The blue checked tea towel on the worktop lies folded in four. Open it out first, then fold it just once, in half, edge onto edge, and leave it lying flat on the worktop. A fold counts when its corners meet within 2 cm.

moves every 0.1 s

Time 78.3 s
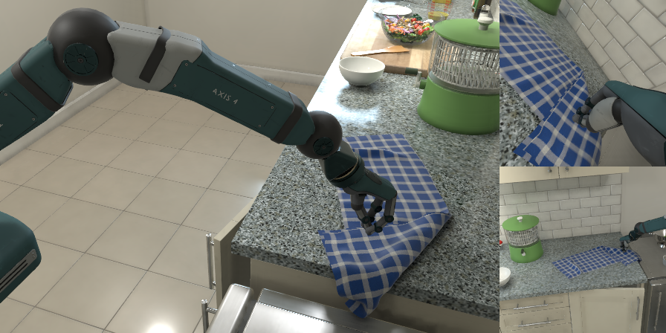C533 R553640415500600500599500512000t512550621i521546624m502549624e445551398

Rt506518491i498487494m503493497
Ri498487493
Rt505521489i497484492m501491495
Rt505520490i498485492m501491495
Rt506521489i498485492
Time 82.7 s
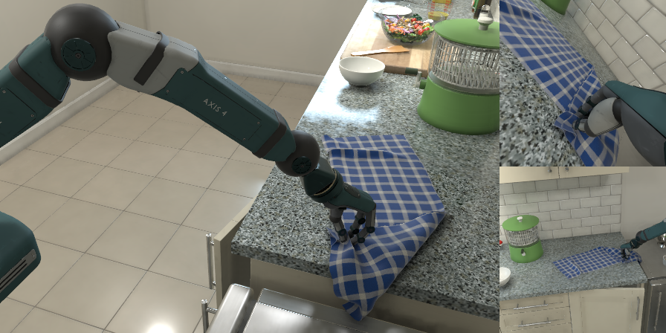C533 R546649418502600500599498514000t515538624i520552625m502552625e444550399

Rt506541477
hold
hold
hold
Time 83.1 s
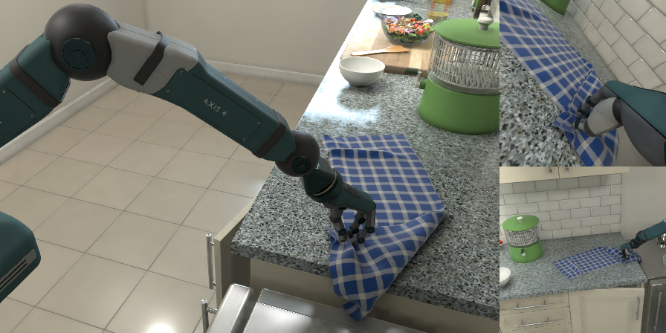C533 R546649418502600500599498514000t515538624i521552625m502551625e444550399

R505497498
R510489495500501501500
R514483493
R514482493500502501500t505541476
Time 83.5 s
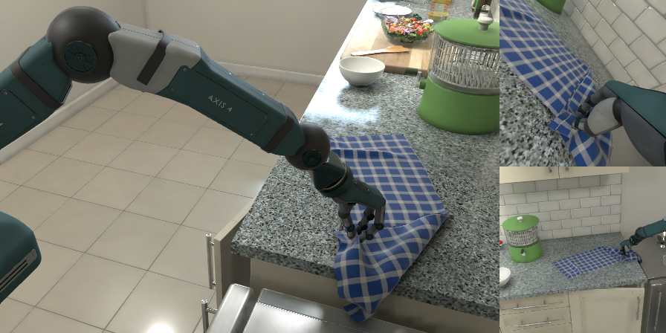C533 R550644416501600500599499513000t516538625i521552625m502551624e444550399

R514483494
R513486495
R508491496
hold
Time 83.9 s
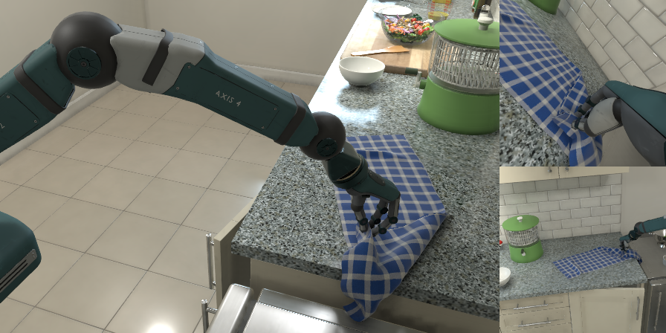C533 R554640414500600499599500512000t516538624i521552625m502551624e446552398

hold
hold
hold
R507490493500501500500
R514479487500503500500
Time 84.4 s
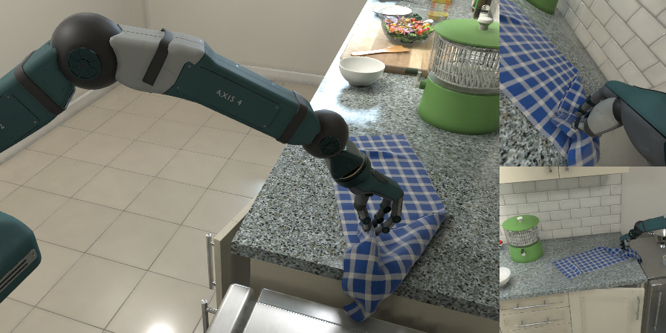C533 R556637413501600499599499511000t516538624i521552625m502551624e446552398

R518471482500504500500
R518469481500504500500
R520471477501505499500
R523476472501506498500
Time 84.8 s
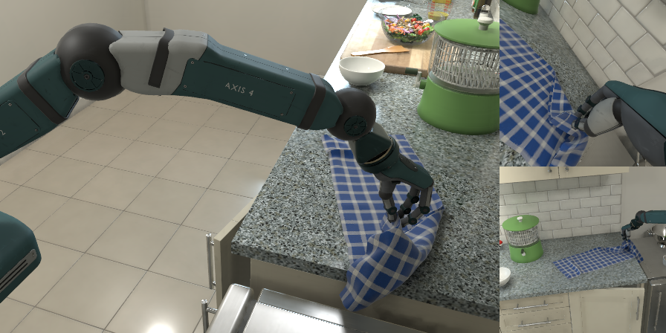C533 R564625404501600501600499504000t516538624i521552625m502551624e448555394

R526485468502508497500
R528494465504510496500
R527503464505512495500
R524511465506512494500
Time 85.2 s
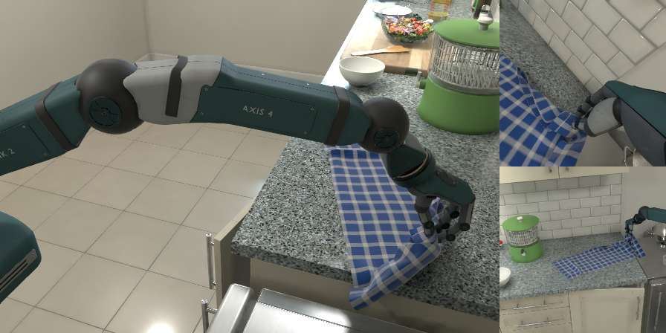C533 R575624391507600506599494490000t516538624i521552625m502551624e454564389

R522517465506512494500
R520522466506512494500
R518526467507513494500
R516530470508513494500
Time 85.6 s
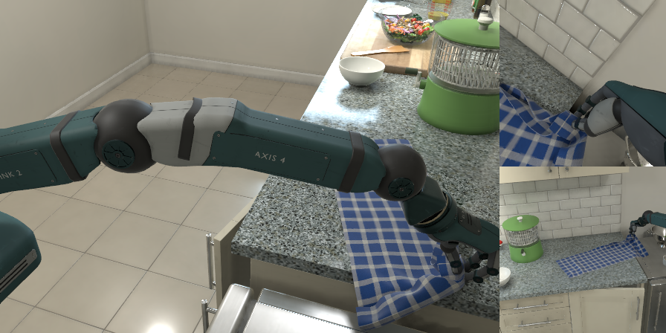C533 R583633378516598514595488472000t516538624i521552625m502551624e458576384

R513533472508512495500
R509534475508511496500
R506532479507510496500
R504527485506508496500
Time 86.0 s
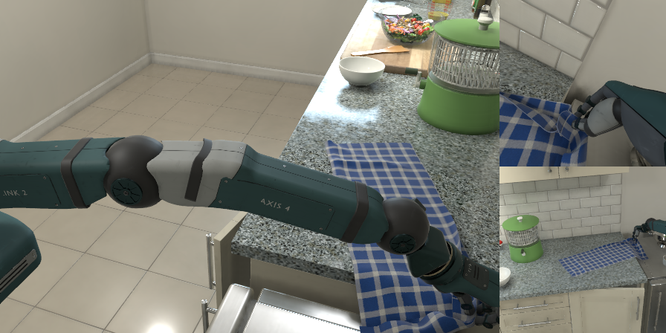C533 R587646369524595521589487456000t516538624i521552625m502551624e461587379

R502517492504505498500
R501507496
hold
hold
hold
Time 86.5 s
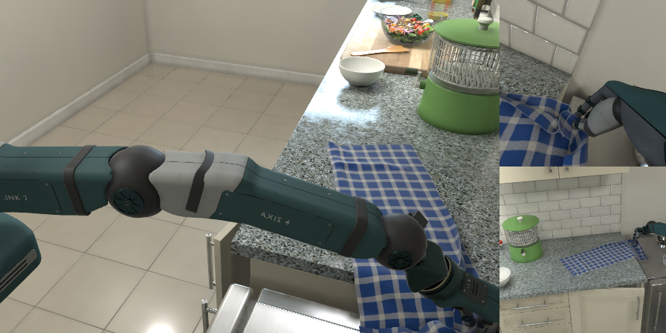C533 R588649368526594522587487453000t516538624i521552625m502551624e461591378

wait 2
Rt504536480i498478488m503491494
Rt501516492i499495496m502503498
Rt500490499i500516500m501516500
Rt499480500i500522501m501520501
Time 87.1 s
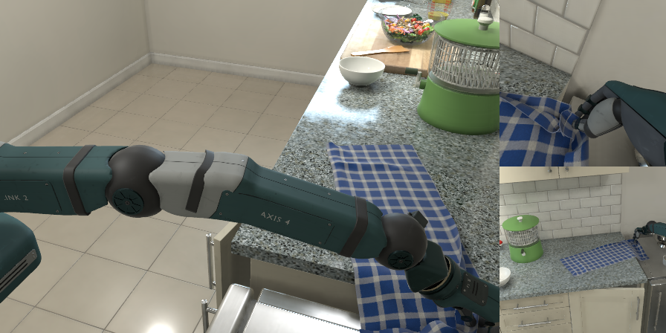C533 R588649368526594522587487453003t516539623i521556624m504557624e461590378

Rt500476501i500523501m501521501
Rt499486501i500512500m500511501
Ri500503500m500504500
hold
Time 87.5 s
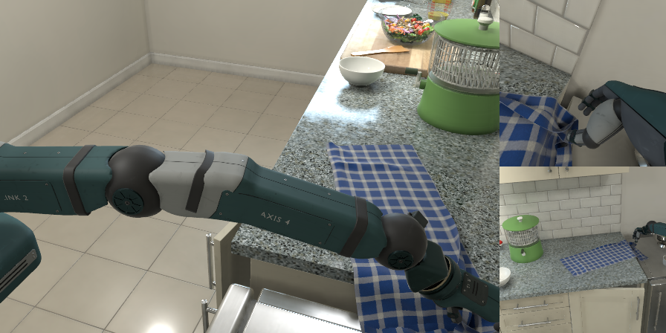C533 R588649368526594522587487453043t515517624i521576625m504576625e461590378

Rt500501500
Ri500499500
hold
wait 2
R499488499
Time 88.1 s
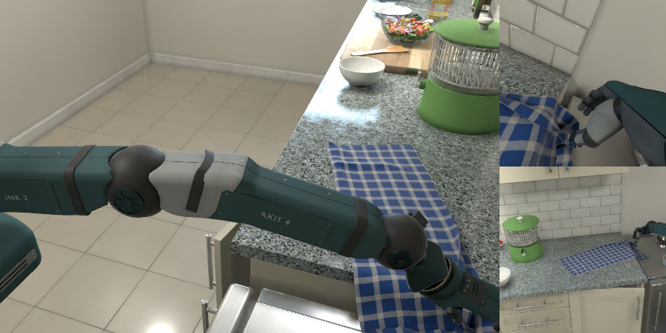C533 R588649368526594522587487453042t515518624i521575625m504575625e461590378

R498476499
R497468501
R497469505499498501500
R498475515498496502500
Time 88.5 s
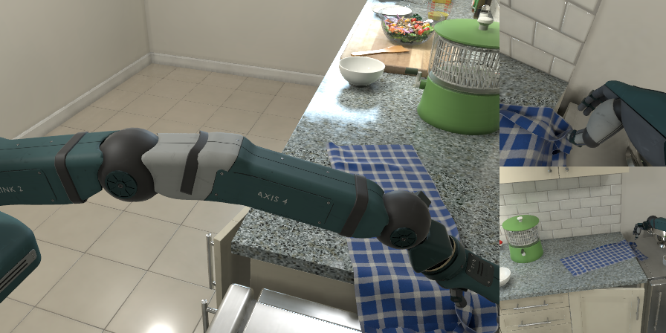C533 R587638368525594522588487454042t515518624i521575625m504575625e460583379

R497484524497493503500
R496492529496492504500
R495498530496491504500
R495500529496491504500
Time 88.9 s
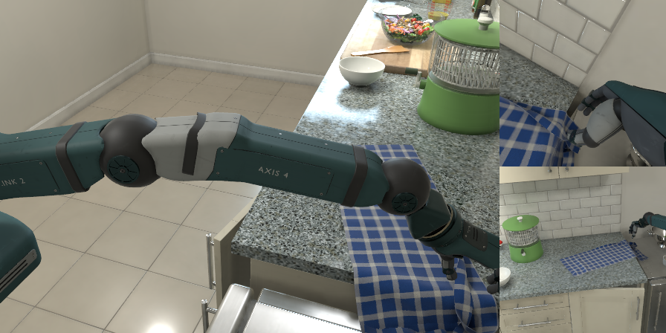C533 R585634379518596519593489464042t515518624i521575625m504575625e460581383

R495500531496491503500
R495500532496491503500
R496500533496491503500
R497501530496492503500
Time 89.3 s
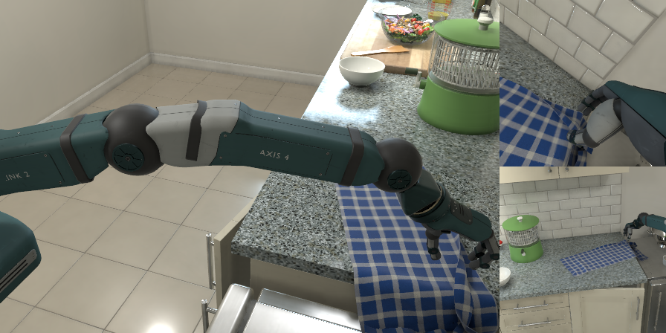C533 R583634391512598515597492477042t515518624i521575625m504575625e460580388

R497503526497493503500
R498502516498495502500
R499501507
hold
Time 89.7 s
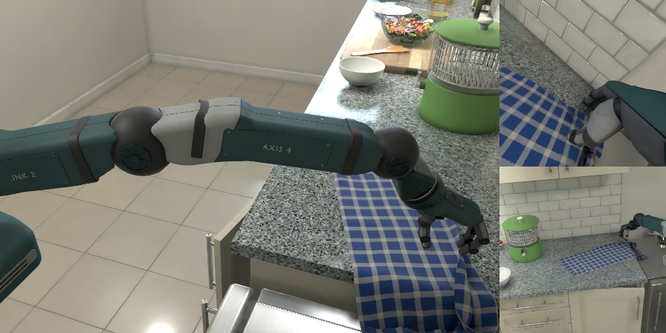C533 R582635398508599513599494484042t515518624i521575625m504575625e460582391

hold
hold
hold
R504502500503503498500t500499500i500501500m500501500
R508505499506507497500
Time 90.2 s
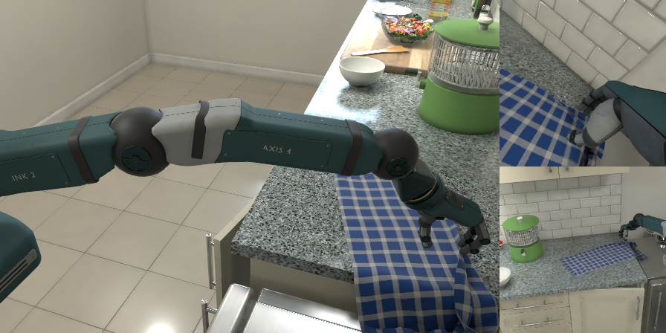C533 R583636398510598515598493481043t515518624i521576625m504576625e460582391

R510508499508509496500
R511509499509510495500
R510509500510510495500
R510509500510510495500
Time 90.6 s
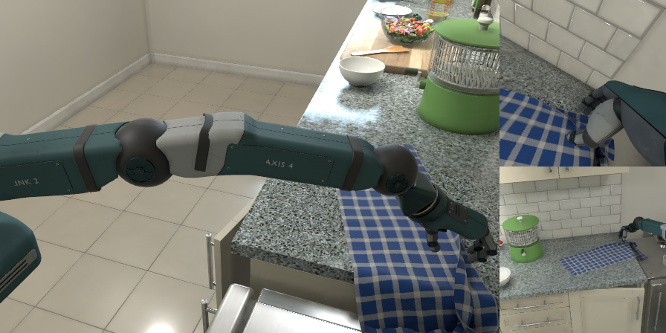C533 R588639398519595526594490466043t515518624i521576625m504576625e461587391

R511509500510510495500
R510510500509509495500
R508512500507506496500
R505516500
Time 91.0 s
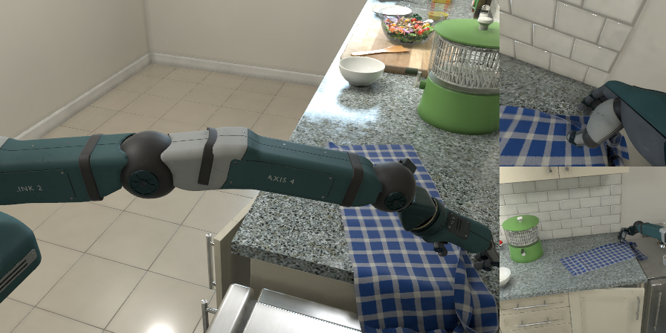C533 R592643399527590534589490456043t515518624i521576625m504576625e462592390

R502516501501501499500
R500515501
R499508501
hold
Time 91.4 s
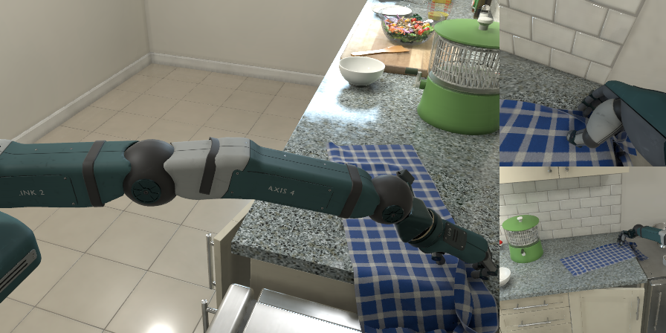C533 R592648399528590534589489455043t515518624i521576625m504576625e463595390

R500500500
hold
Rt500505500i500495500m500495500
hold
Ri500495500m500495500
Rt500504500i500495500m500495500
